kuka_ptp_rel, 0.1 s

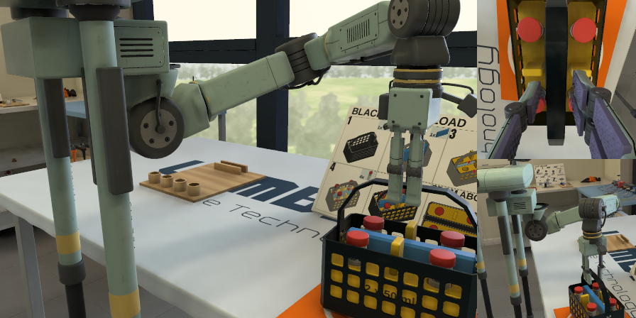R joints 3 106 75 108 71 99 -42, 453 -389 213, 1 0 -100, -95 -31 -1, 34. Torso joints 616. Base. Camera -121 -729 414, 59 77 -24, 79 -61 -1

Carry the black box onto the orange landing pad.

GRIP(40.3)
